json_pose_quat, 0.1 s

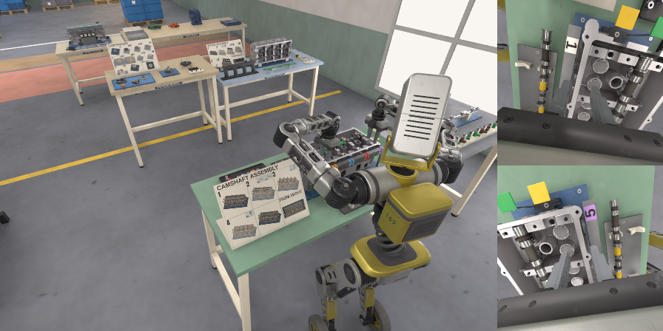R 494 -251 215, 1 0 -100, -98 -21 -1, 34. L 427 62 211, 1 0 -100, 98 20 1, 34. Base. Camera -543 699 1042, 76 -19 -62, -27 -96 -3
{"right": {"position": [0.494, -0.251, 0.215], "rotation": [0.001, -0.776, 0.630, -0.003], "gripper": 0.034}, "left": {"position": [0.427, 0.062, 0.211], "rotation": [0.002, 0.632, 0.775, 0.003], "gripper": 0.034}, "base": [0.000, 0.000, 0.000]}

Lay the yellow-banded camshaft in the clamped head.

{"right": {"position": [0.432, -0.264, 0.210], "rotation": [-0.001, -0.776, 0.631, 0.002]}, "left": {"position": [0.367, 0.050, 0.205], "rotation": [0.000, 0.631, 0.775, 0.002]}}
